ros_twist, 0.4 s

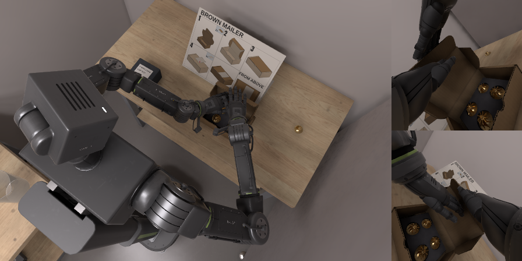R 499 -150 191, 25 16 -96, 81 51 30, 28, tips 47 87 62, 24 124 77, 3 131 84, -15 120 84, -33 103 71. L 501 -105 132, 36 -21 -91, -78 47 -42, 25, tips 47 -87 63, 22 -120 81, 4 -129 86, -13 -121 82, -33 -101 74. Base. Camera 75 -285 1200, 26 19 -95, 58 -82 -1

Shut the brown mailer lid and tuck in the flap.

right_twist: {linear: {x: -0.057, y: -0.015, z: -0.012}, angular: {x: -0.19, y: 0.31, z: 0.00}}
right_gripper: {position: 0.024}
right_thumb: {thumb_x: 0.000, thumb_y: 0.000, thumb_z: 0.000}
right_index: {index_x: 0.001, index_y: -0.007, index_z: 0.005}
right_middle: {middle_x: 0.000, middle_y: 0.000, middle_z: 0.000}
right_ring: {ring_x: -0.001, ring_y: -0.004, ring_z: 0.003}
right_little: {little_x: 0.000, little_y: 0.000, little_z: 0.000}
left_twist: {linear: {x: 0.002, y: -0.001, z: -0.041}, angular: {x: 0.00, y: 0.00, z: 0.00}}
left_gripper: {position: 0.025}
left_thumb: {thumb_x: 0.000, thumb_y: 0.000, thumb_z: 0.000}
left_index: {index_x: 0.000, index_y: 0.000, index_z: 0.000}
left_middle: {middle_x: 0.000, middle_y: 0.000, middle_z: 0.000}
left_ring: {ring_x: -0.003, ring_y: 0.000, ring_z: 0.000}
left_little: {little_x: 0.001, little_y: 0.003, little_z: 0.003}
cmd_vel: {linear: {x: 0.000, y: 0.000}, angular: {z: 0.000}}
